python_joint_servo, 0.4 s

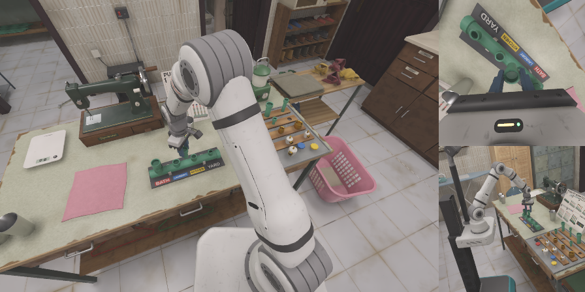R joints -36 38 104 0 38 -34, 491 310 149, 0 0 -100, -94 35 0, 33. Torso joints 580. Camera -1 151 805, 62 1 -78, 1 -100 0
arm.servo_j([-0.623, 0.664, 1.821, -0.001, 0.663, -0.592])
arm.gripper.move(0.033)
torso.move(0.580)

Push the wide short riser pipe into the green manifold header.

arm.servo_j([-0.697, 0.738, 1.742, 0.007, 0.664, -0.523])
arm.gripper.move(0.023)
